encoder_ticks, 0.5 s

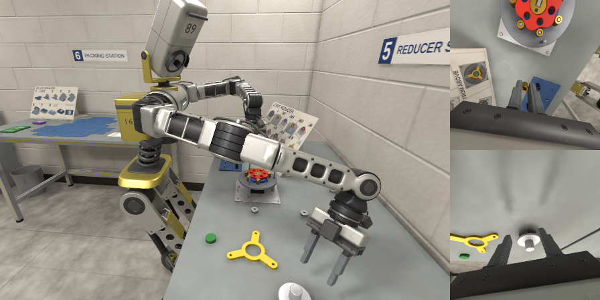R joints 88 40 -116 37 -87 95 -40, 485 -504 58, -38 -27 -88, 58 -81 0, 56. L joints 97 23 -97 105 -85 85 -7, 390 40 129, 0 1 -100, -100 -2 0, 13. Torso joints 380. Base. Camera 275 -854 485, 0 93 -38, 100 0 1
3054,2501,730,2464,1060,3126,1598,56,3149,2308,947,3246,1082,3014,1970,13,380,0,0,2048

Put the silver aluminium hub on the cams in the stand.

3054,2501,730,2464,1060,3127,1597,56,3147,1988,972,2868,1115,3039,2164,6,380,0,0,2048
